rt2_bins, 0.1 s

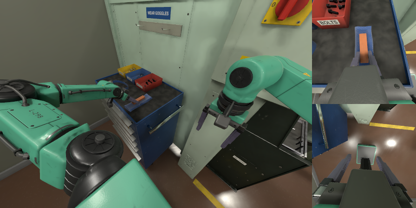R 383 78 174, 0 0 -100, 0 -100 0, 80. L 366 556 41, 65 3 -76, 6 -100 1, 24. Camera 109 64 502, 50 54 -68, 74 -68 0

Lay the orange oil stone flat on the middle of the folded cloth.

0 128 128 128 128 128 128 0 128 128 126 128 128 128 254
